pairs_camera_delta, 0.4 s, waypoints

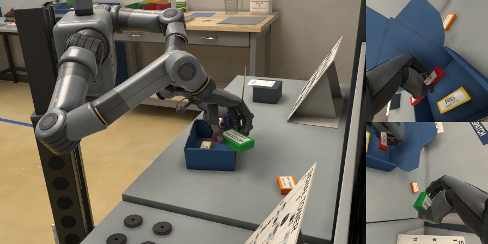R 123 31 1032, 25 96 13, 80 -28 53, 44, tips 17 17 124, 26 77 125, 6 77 125, -15 72 121. L 117 26 1339, 10 71 69, -99 -2 17, 20, tips 17 -26 124, 25 -62 125, 6 -63 124, -14 -59 121. Base. Camera 1477, -5 -91 -41

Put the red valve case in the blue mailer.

R: position x=+0 y=-2 z=+1 rotation rx=-0.1 ry=+0.0 rz=+0.0 grip=-15 thumb thumb_x=+4 thumb_y=+38 thumb_z=-12 index index_x=-2 index_y=-23 index_z=-5 middle middle_x=+0 middle_y=-13 middle_z=-3 ring ring_x=+0 ring_y=-5 ring_z=-1 | L: position x=+4 y=+63 z=+25 rotation rx=-0.6 ry=+0.3 rz=-0.2 grip=-15 thumb thumb_x=+5 thumb_y=-38 thumb_z=-16 index index_x=-2 index_y=+23 index_z=-9 middle middle_x=+0 middle_y=+10 middle_z=-4 ring ring_x=+1 ring_y=+8 ring_z=-4 | base forward=+0 left=+0 turn_left=+0.0
